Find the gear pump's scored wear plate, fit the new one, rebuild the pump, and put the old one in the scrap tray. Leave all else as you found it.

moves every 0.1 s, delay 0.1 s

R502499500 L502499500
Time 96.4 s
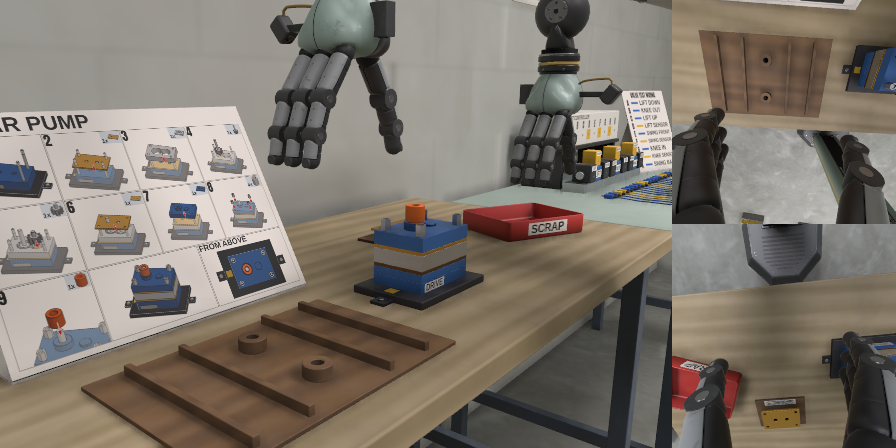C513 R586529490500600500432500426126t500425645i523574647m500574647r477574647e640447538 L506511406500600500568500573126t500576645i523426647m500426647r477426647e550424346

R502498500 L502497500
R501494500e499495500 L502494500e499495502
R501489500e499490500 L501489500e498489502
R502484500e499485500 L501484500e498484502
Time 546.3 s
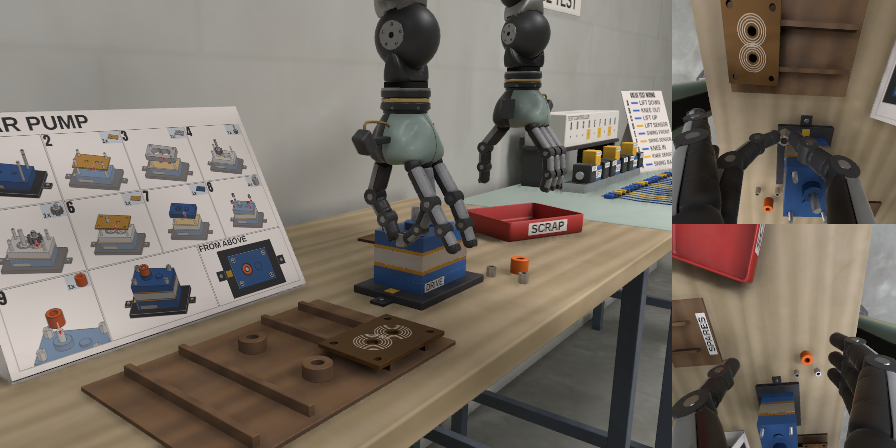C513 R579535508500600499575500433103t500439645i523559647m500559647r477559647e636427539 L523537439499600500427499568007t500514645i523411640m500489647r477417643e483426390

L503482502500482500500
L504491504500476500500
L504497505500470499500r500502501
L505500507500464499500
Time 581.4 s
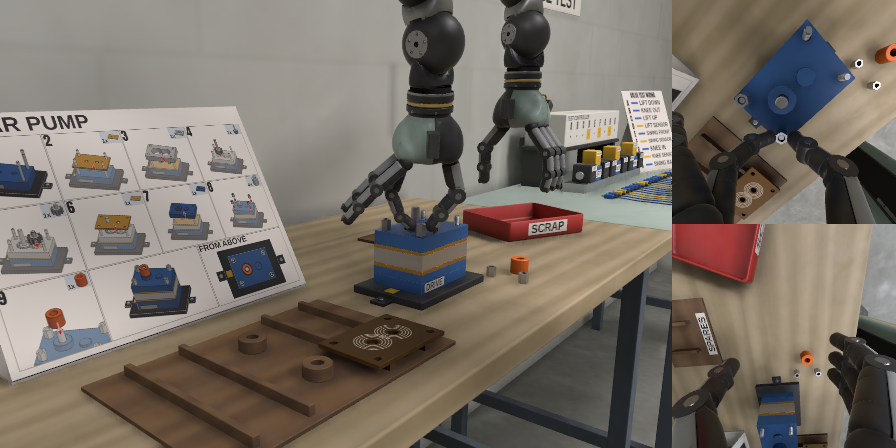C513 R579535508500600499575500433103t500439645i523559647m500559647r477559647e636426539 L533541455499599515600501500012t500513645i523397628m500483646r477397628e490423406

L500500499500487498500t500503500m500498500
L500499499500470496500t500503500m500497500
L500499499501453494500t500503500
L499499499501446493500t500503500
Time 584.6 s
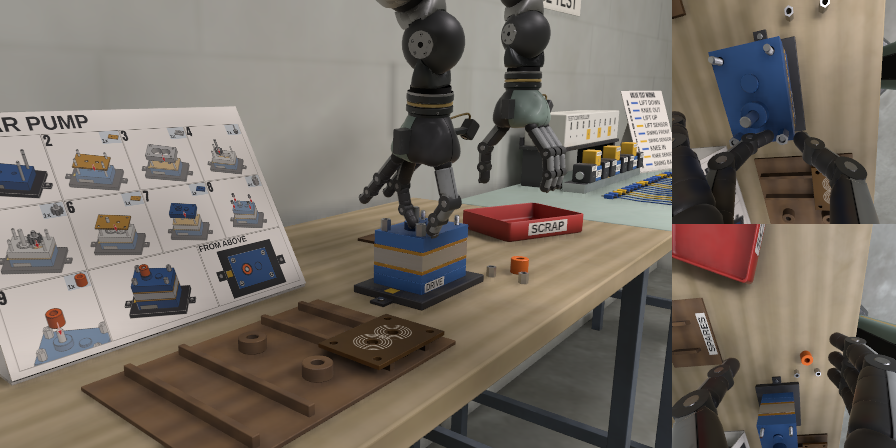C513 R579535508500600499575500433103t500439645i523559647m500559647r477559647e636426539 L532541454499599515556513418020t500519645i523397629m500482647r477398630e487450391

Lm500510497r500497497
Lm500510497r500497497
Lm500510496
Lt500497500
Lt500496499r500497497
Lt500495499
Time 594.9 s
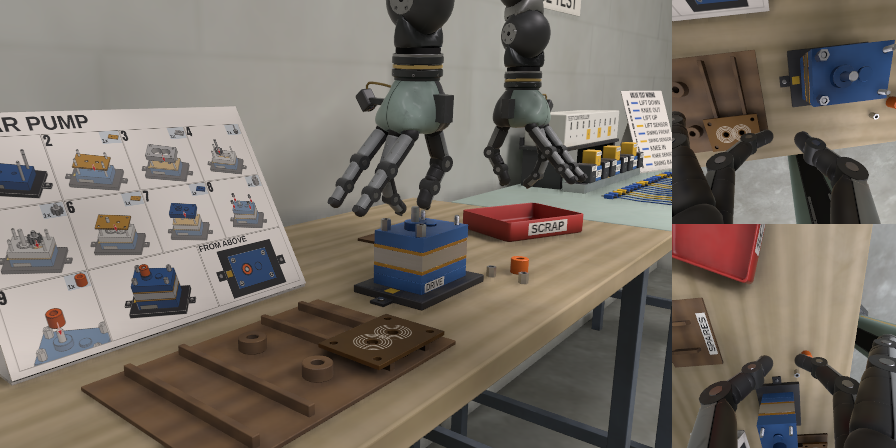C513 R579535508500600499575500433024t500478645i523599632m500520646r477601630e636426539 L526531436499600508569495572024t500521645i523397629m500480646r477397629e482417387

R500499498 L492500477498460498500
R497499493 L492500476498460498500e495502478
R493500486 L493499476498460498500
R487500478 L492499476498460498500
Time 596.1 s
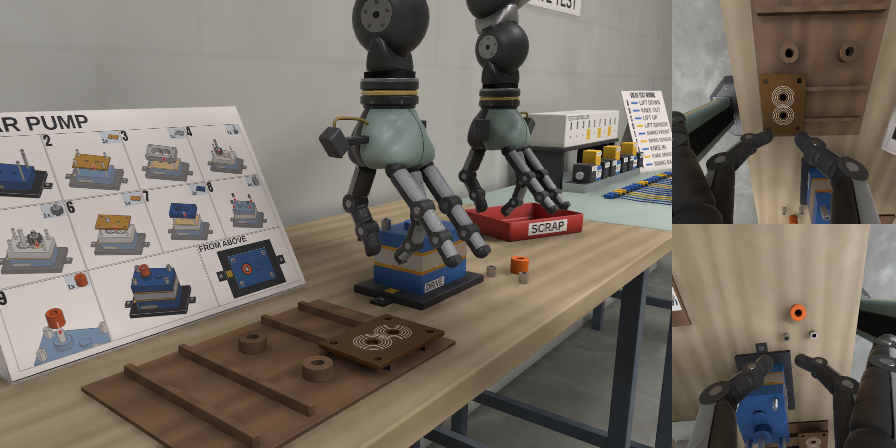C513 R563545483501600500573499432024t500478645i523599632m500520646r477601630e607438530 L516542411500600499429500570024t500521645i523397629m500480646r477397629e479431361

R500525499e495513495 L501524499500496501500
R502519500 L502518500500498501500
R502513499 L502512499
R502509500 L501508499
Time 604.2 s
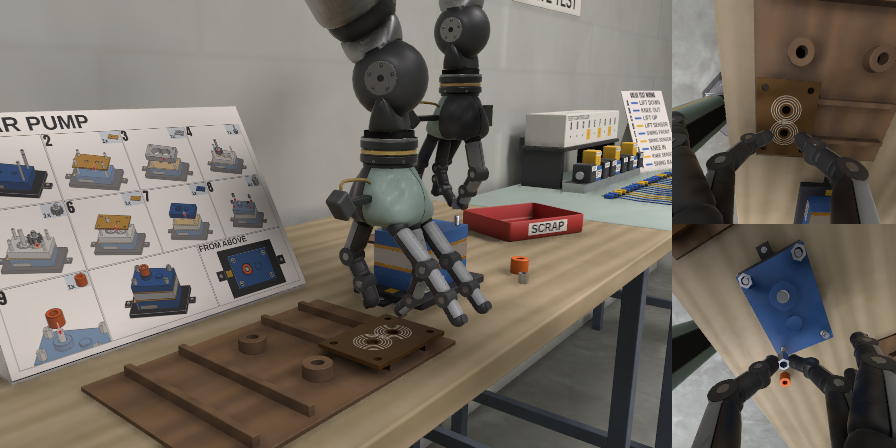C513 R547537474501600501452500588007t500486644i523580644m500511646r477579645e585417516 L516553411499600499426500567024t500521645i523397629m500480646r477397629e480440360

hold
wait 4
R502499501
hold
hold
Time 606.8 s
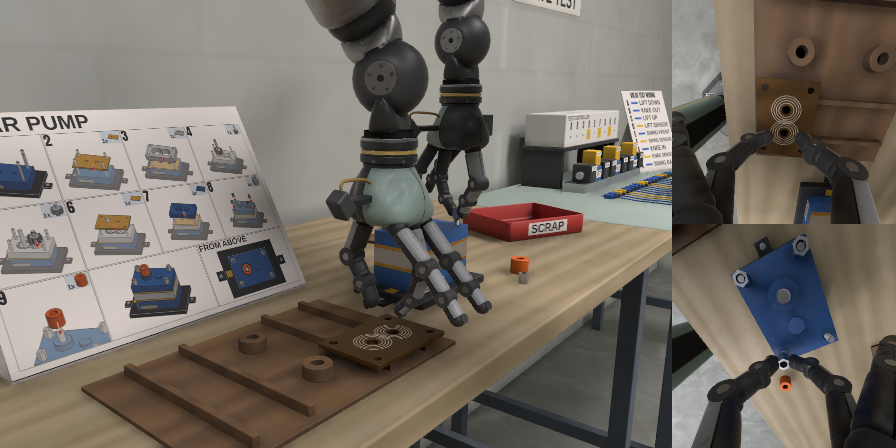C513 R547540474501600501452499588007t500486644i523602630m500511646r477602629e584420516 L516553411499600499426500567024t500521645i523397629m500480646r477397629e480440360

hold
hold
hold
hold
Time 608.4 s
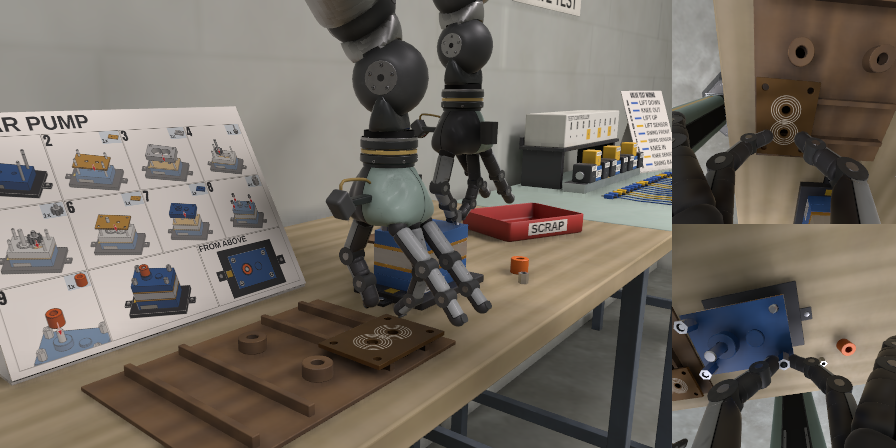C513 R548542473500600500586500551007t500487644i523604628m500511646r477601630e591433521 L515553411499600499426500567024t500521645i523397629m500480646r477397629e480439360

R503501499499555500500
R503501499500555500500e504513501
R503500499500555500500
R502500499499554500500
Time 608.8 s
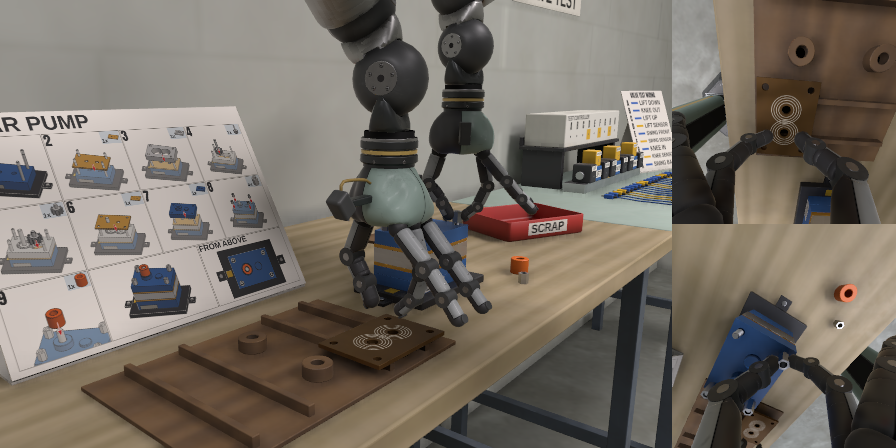C513 R548541473499600500595501470007t500486644i523604628m500511646r477601630e593439522 L516553411499600499426500567024t500521645i523397629m500480646r477397629e480440360

R502501499499554500500e500503499
R502500499500556500500
R502500499500554499500e497499498
R502500499499554500500e498498499
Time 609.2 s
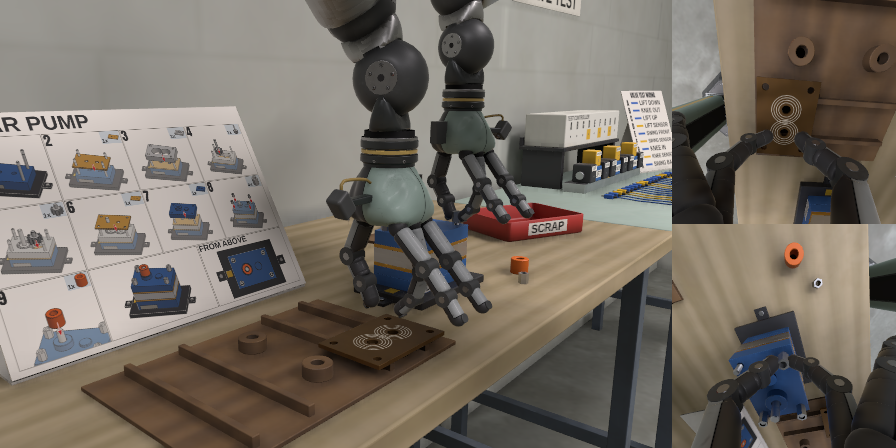C513 R547542473499600500542500409007t500486644i523604628m500511646r477601630e594440522 L516553411499600499426500567024t500521645i523397629m500480646r477397629e480440360

R502501499500554500500e499501499
R502501499500555500500e498499499
R503500499499555500500
R503500499499555500500e500500500
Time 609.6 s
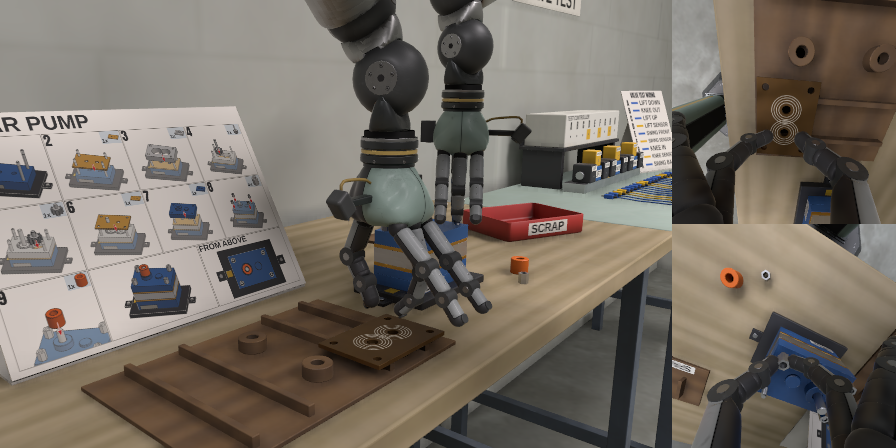C513 R547542473499600500462500408007t500486644i523604628m500511646r477601630e594440522 L516553411499600499426500567024t500521645i523397629m500480646r477397629e480440360

R502500499499555500500e499500499
R502500499500555500500e497498498
R502500499500554500500e498499499
R502500499499551500500
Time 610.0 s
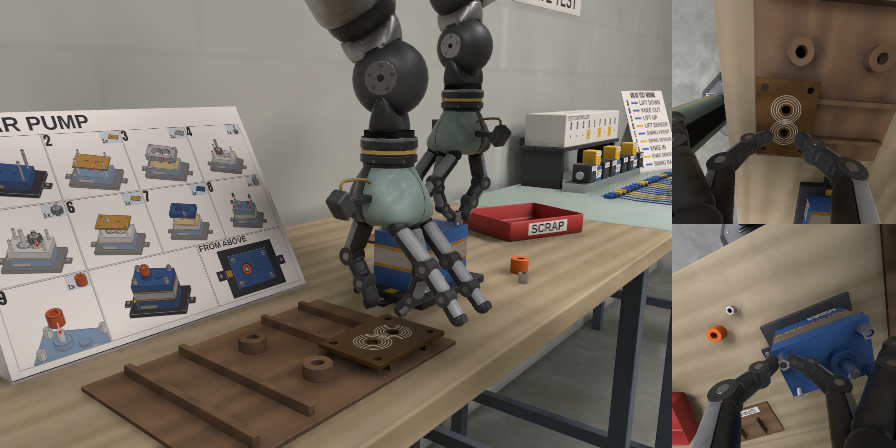C513 R547542474499600501406499467007t500486644i523604628m500511646r477601630e593439521 L516553411499600499426500567024t500521645i523397629m500480646r477397629e480440360

R502499499499539500500
R502499499500524500500
R502499499500511500500
hold
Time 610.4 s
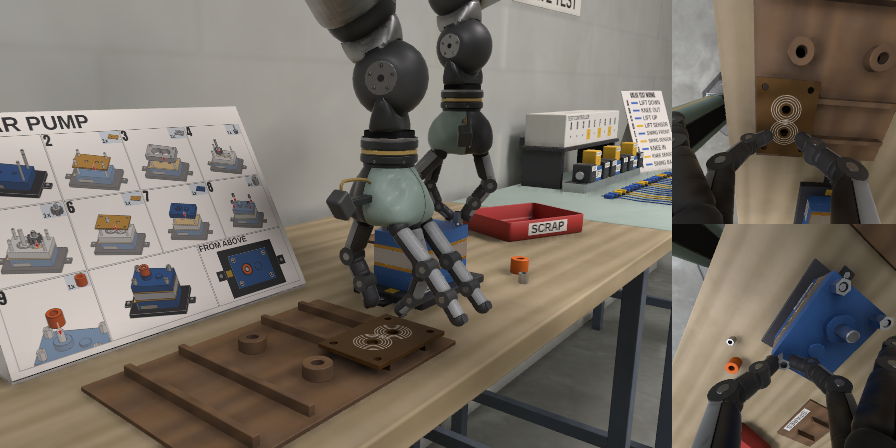C513 R547542474499600501400499508007t500486644i523604628m500511646r477601630e594442522 L516553411499600499426500567024t500521645i523397629m500480646r477397629e480440360

hold
R503498498t500511496m500484493r500503498e497494499
R504498498t500504499i500501499m500494498r500501499e495488499
Rt500499500i500501500m500499500r500499500e496491499
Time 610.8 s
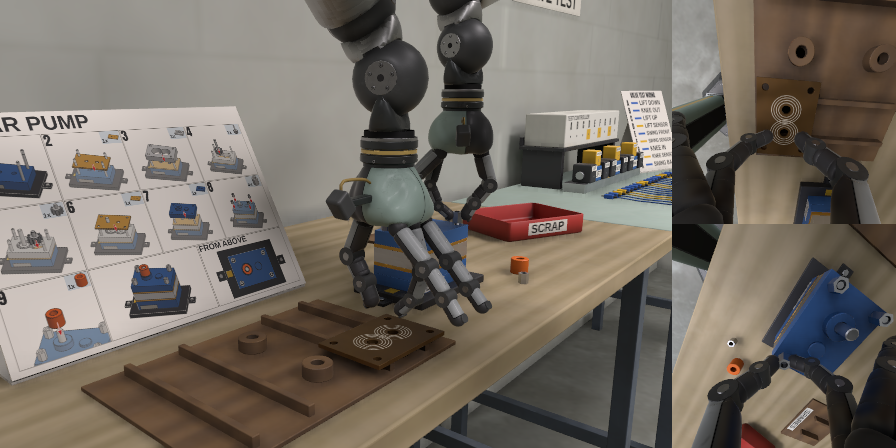C513 R547541474499600501400499508008t500487644i523604628m500513646r477602629e593440522 L515553411499600499426500567024t500521645i523397629m500480646r477397629e480440360

R503498499500498500500m500500499r500499501
R503498500500493500500t500498500m500499499e498493500
R502498500500486500500t500498500i500499502m500499499
R502499500500469500500t500496500m500500499r500499501
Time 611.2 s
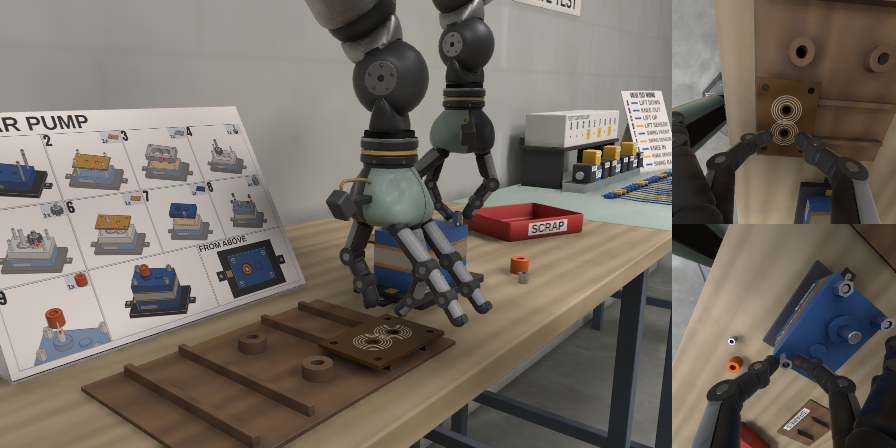C513 R547541473499600501400499497013t500485645i523604628m500515647r477602630e592437521 L516553411499600499426500567024t500521645i523397629m500480646r477397629e480440360

R502499501500453500500t500496500i500498502m500502499
R502499501500446500500
R502500501501445500500
R501500500501445500500
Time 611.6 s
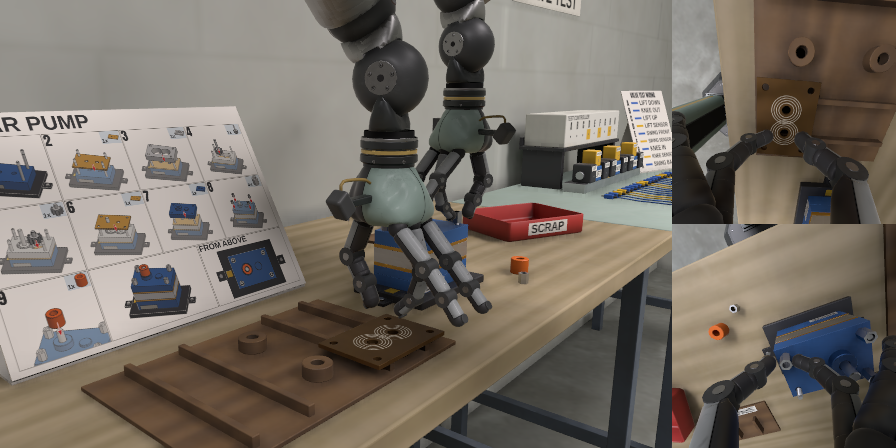C513 R547541473499600500430500429018t500481645i523602629m500517646r477601631e591433521 L516553411499600499426500567024t500521645i523397629m500480646r477397629e480440360

R501499500500444500500t500499500i500501499m500501500r500501499
R500499500500445500500t500499500e494486496
R501499500500444500500t500499500i500501500m500501501
R501499500500444500500t500499500m500501501r500501499
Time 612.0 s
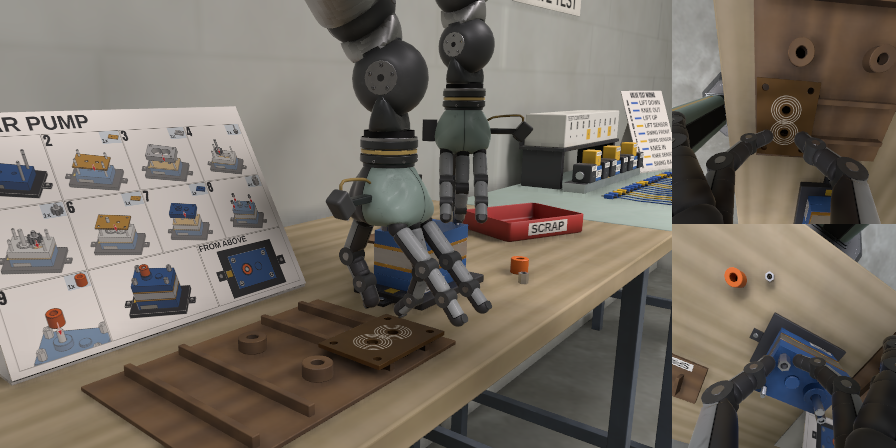C513 R547541473499600500508500400020t500480645i523603628m500518646r477602630e588427519 L515553411499600499426500567024t500521645i523397629m500480646r477397629e480439360

R501500500500445500500e493485495
R500499500500445501500
R501499500500446500500
R501499499501444500500e499499500
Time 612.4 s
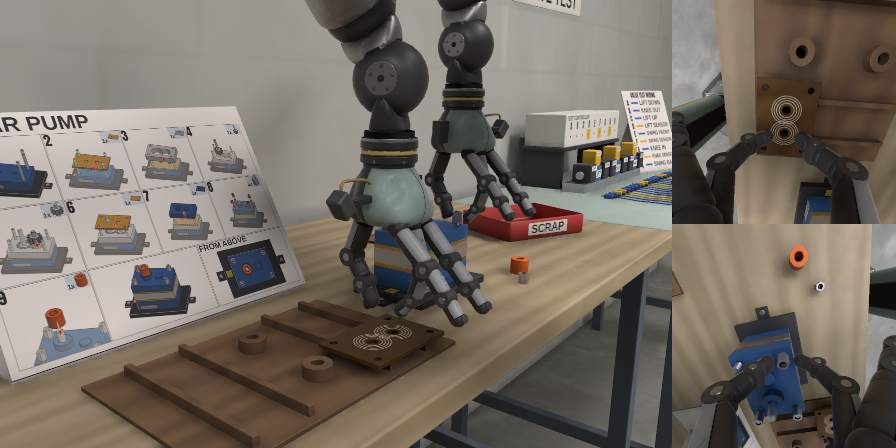C513 R548541473500600499579500439021t500480645i523603629m500519647r477602629e585421517 L516553411499600499426500567024t500521645i523397629m500480646r477397629e480439360

R501499499500444500500
R502500500500445500500e501504501
R501500500500444501500
R501499499500445500500e499501499
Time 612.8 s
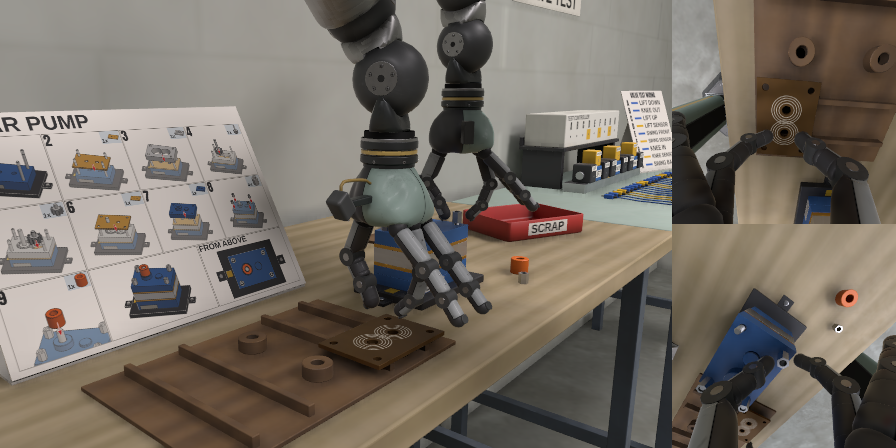C513 R548541473500600499598500519021t500480645i523603629m500519647r477602629e585421517 L516553411499600499426500567024t500521645i523397629m500480646r477397629e480440360

R501498499501444500500
R502499499500444500500e500502500
R501498499500445500500
R502499500500444500500e501503501
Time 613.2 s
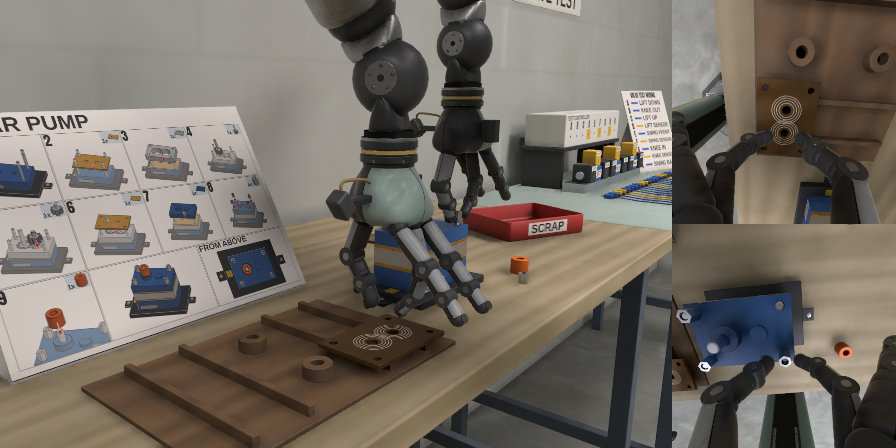C513 R548541473501600500551500586021t500480645i523603629m500519647r477602629e584420516 L516553411499600499426500567024t500521645i523397629m500480646r477397629e480440360

R502499500500444501500
R503500500500445500500e500502500
R502499500500448500500
R502500500500462500500
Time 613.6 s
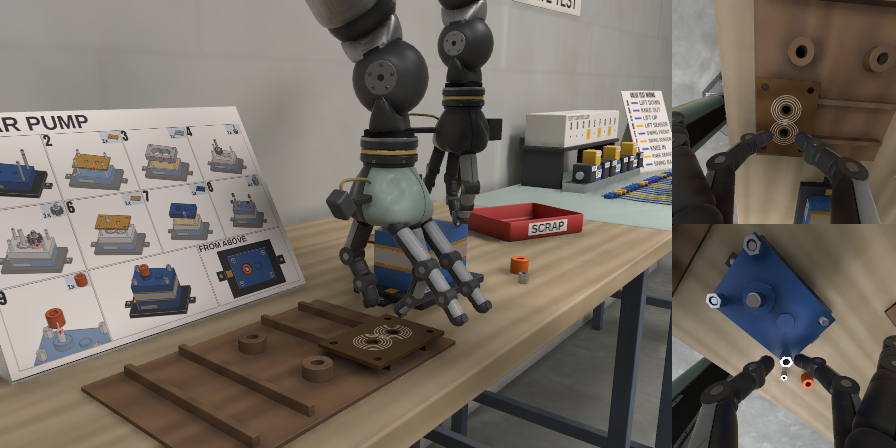C513 R548541473500600501479500598021t500480645i523603629m500519647r477602629e585421516 L516553411499600499426500567024t500521645i523397629m500480646r477397629e480440360

R501500500500479500500
R501499500500491500500
hold
hold
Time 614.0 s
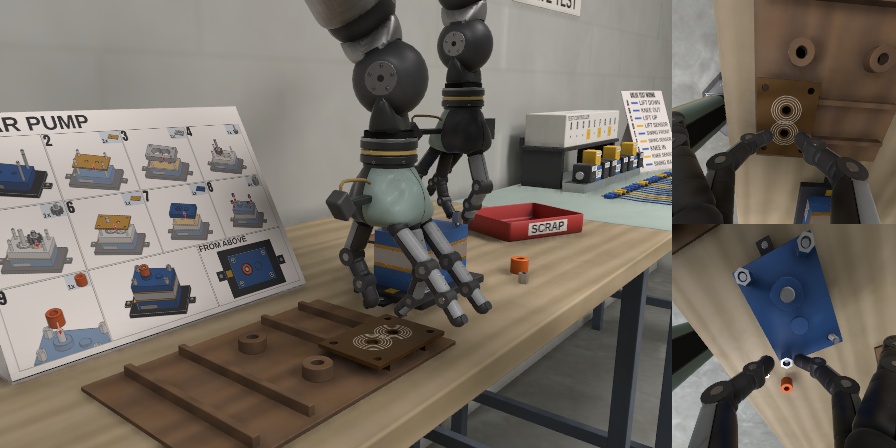C513 R548541473500600501452500588021t500480645i523603629m500519647r477602629e583418515 L516553411499600499426500567024t500521645i523397629m500480646r477397629e480440360

hold
Rt500507501i500501499m500490497r500501499
hold
Rt500506500m500490496
Rm500490496
hold
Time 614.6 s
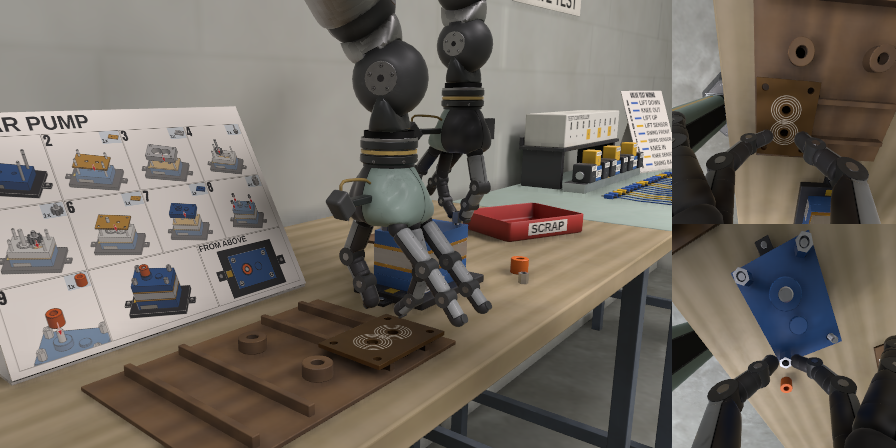C513 R548541474500600501452500588010t500486645i523604628m500514645r477603628e584419515 L515553411499600499426500567024t500521645i523397629m500480646r477397629e480440360

Rt500502500
Rt500503499
Rt500504499
Rt500504498
Rt500505498
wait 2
R502499499500509501500
R501500500500520501500
R501500500499535500500
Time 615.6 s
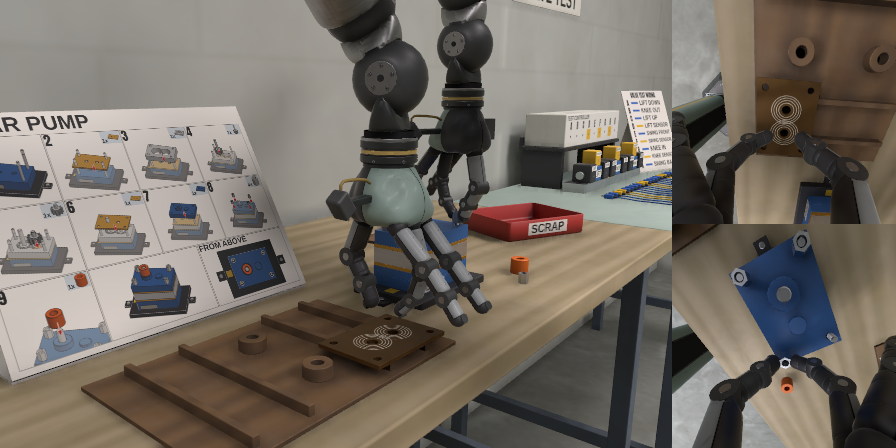C513 R548541474500600501461499592009t500487645i523604628m500514645r477603628e584420516 L516553411499600499426500567024t500521645i523397629m500480646r477397629e480440360

R502499500499547500500
R501499500500553500500
R501500500500555500500
R501500500500554500500
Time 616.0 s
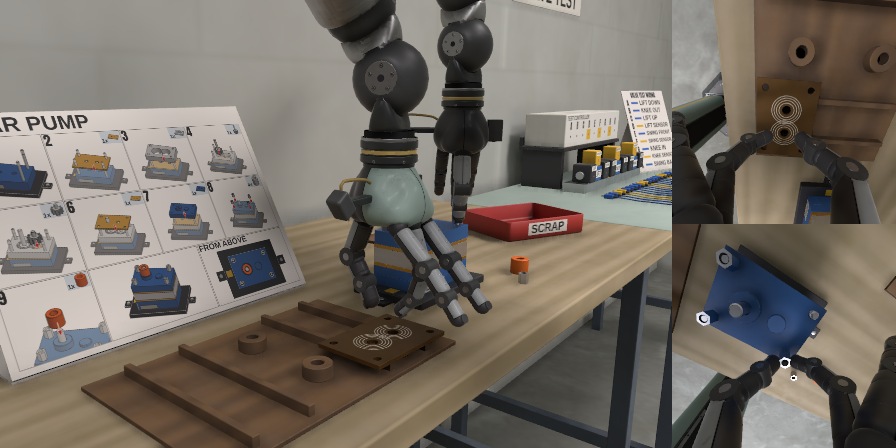C513 R548541473500600500521500598009t500487645i523604628m500514645r477603628e587425518 L516553411499600499426500567024t500521645i523397629m500480646r477397629e480440360

R501500500500554500500
R501500501500554500500t500501500
R501500501500554500500
R501500501500553500500
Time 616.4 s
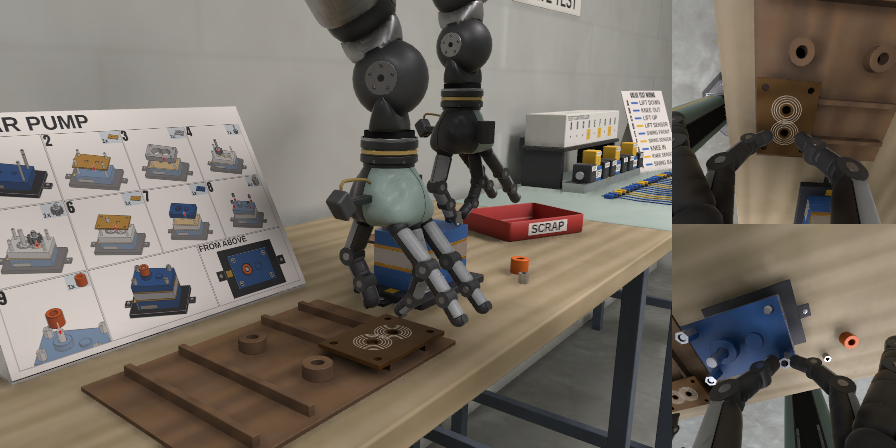C513 R548541473500600500591500541009t500486645i523604628m500513645r477603628e591434521 L516553411499600499426500567024t500521645i523397629m500480646r477397629e480440360

R501499500500554500500t500502499e505512502
R501500500500555500500t500504498
R501500501500554501500t500505497
R502499501500554501500e505508502
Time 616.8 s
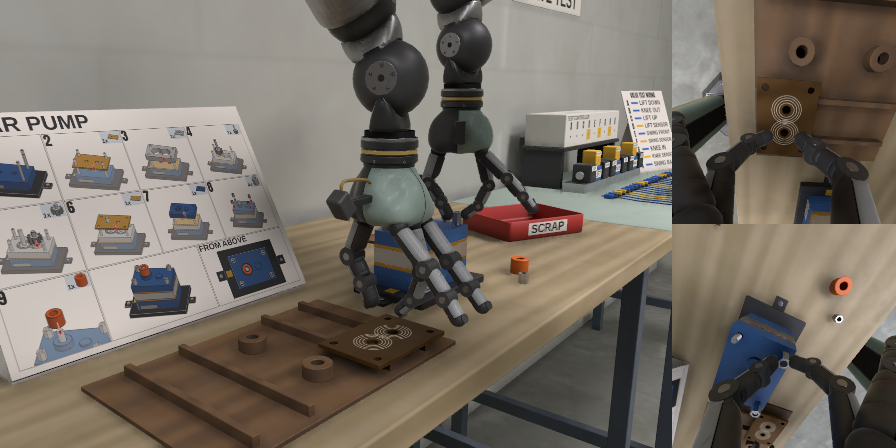C513 R547541473500600499592500461009t500486645i523604628m500512645r477603628e594440522 L516553411499600499426500567024t500521645i523397629m500480646r477397629e480440360

R502499501500555500500e500497501
R502499501499554500500
R502499501499554500500e500499500
R502499501500554500500e498498499
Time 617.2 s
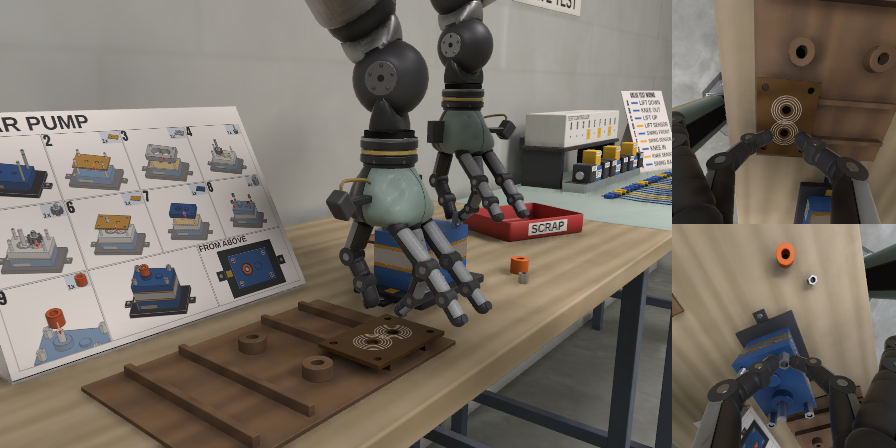C513 R547542473499600499532500405009t500486645i523604628m500513645r477603628e594440522 L515553411499600499426500567024t500521645i523397629m500480646r477397629e480440360

R502499500500554500500e498498499
R502500500499555500500e499497500
R503500500499555500500
R503500500500555500500e499501499
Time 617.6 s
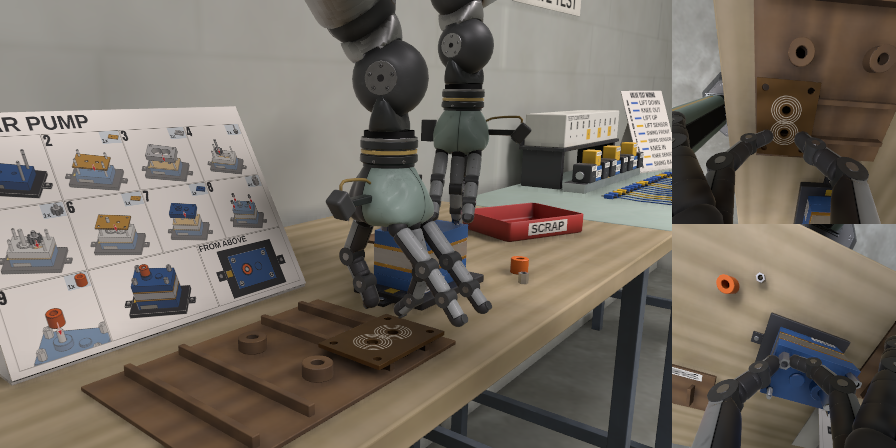C513 R547542473499600500452499412009t500486644i523604628m500513645r477603628e594440522 L516553411499600499426500567024t500521645i523397629m500480646r477397629e480440360

R503500500500555500500e499501499
R503499500500554500500e498498499
R503499499499552500500t500501501e499497500
R503499499499539500500t500501502
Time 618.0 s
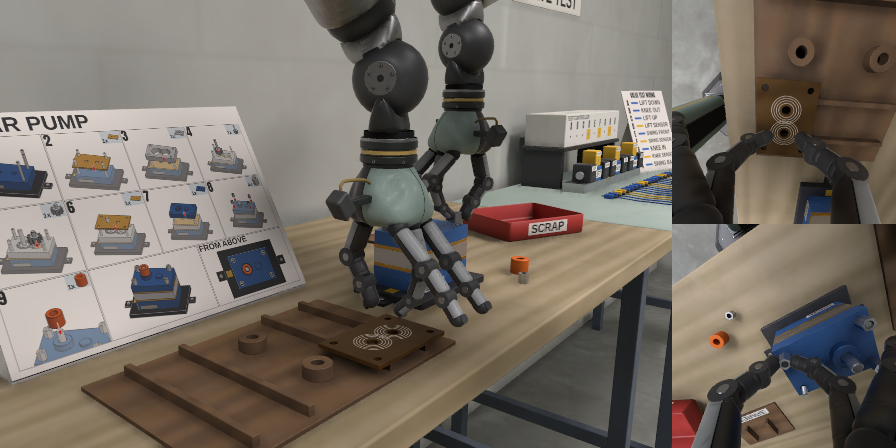C513 R547542474499600501406499467009t500487644i523604628m500513645r477603628e594439522 L516553411499600499426500567024t500521645i523397629m500480646r477397629e480440360

R503500500500524500500t500502502
R503500500500511500500
Rt500504500
Rt500504498
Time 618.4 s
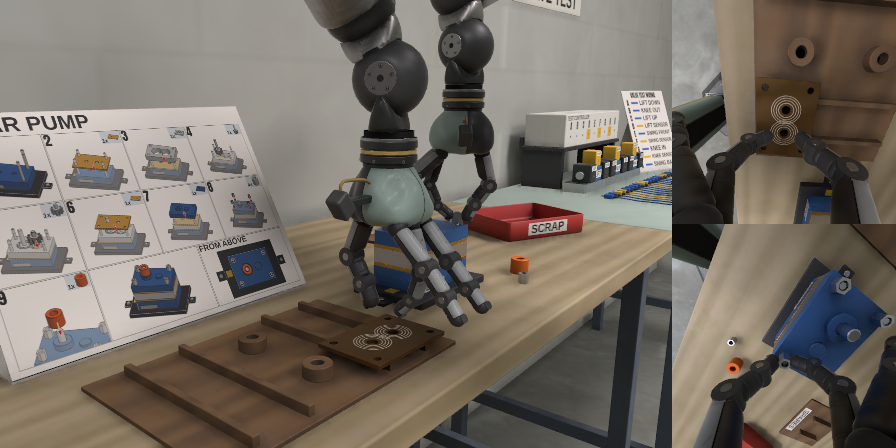C513 R547541474499600501400499508009t500486647i523604628m500513645r477603628e594440522 L516553411499600499426500567024t500521645i523397629m500480646r477397629e480440360

hold
Rt500500499m500494498
Rm500498499
Rt500500501m500501500
Rt500500501
R502500500500498500500t500499501
